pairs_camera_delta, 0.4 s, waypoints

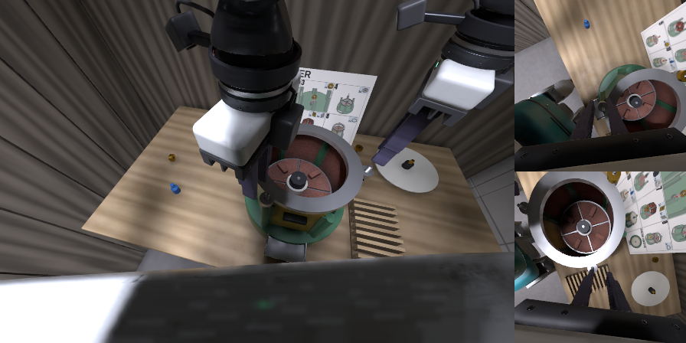R 248 -38 334, 0 56 83, 63 -64 44, 29. L -3 20 295, -1 56 83, 47 -73 49, 27. Base. Head -3 56. Camera 522, 0 -56 -83

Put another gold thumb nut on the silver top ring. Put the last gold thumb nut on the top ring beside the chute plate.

R: position x=+41 y=-26 z=+29 rotation rx=+0.2 ry=+14.2 rz=+20.9 grip=+12 | L: position x=-109 y=-51 z=+64 rotation rx=+3.4 ry=-16.4 rz=-0.6 grip=+18 | head pan=+0.1 tilt=+0.0
